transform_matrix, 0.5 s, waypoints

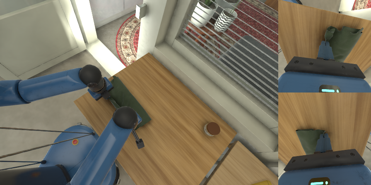R 405 -110 29, 17 0 -99, -99 0 -17, 2. L 404 86 30, 17 1 -99, 99 0 17, 2. Base. Camera 293 -200 679, 35 27 -90, 76 -65 9
right matrix: -0.002 -0.986 0.165 0.405 -1.000 0.001 -0.002 -0.110 0.002 -0.165 -0.986 0.029; gripper: 0.002
left matrix: 0.001 0.986 0.168 0.404 1.000 -0.002 0.005 0.086 0.005 0.168 -0.986 0.030; gripper: 0.002
base: 0.000 0.000 0.000

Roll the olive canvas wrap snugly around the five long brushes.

right matrix: -0.002 -0.995 0.099 0.407 -1.000 0.002 0.000 -0.110 0.000 -0.099 -0.995 0.022; gripper: 0.000
left matrix: 0.001 0.994 0.107 0.405 1.000 -0.001 0.000 0.086 0.000 0.107 -0.994 0.022; gripper: 0.000
